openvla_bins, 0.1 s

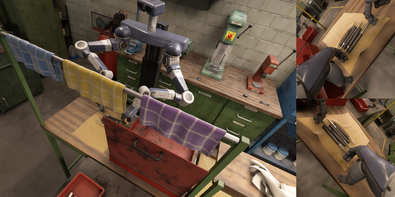R -316 62 1154, -14 69 71, -14 69 -71, 53, tips 15 13 124, 23 81 125, 6 80 125, -10 40 66, -21 39 59. L -137 145 1102, -10 71 70, 74 -42 53, 53, tips 15 -13 125, 24 -81 125, 6 -80 125, -10 -40 66, -22 -39 59. Base. Camera 873, 15 -73 -66

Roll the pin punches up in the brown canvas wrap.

129 126 130 128 128 128 139 128 128 128 128 128 128 128 128 128 128 128 128 128 128 128 129 126 130 128 128 128 138 128 128 128 128 128 128 128 128 128 128 128 128 128 128 128 128 128 128
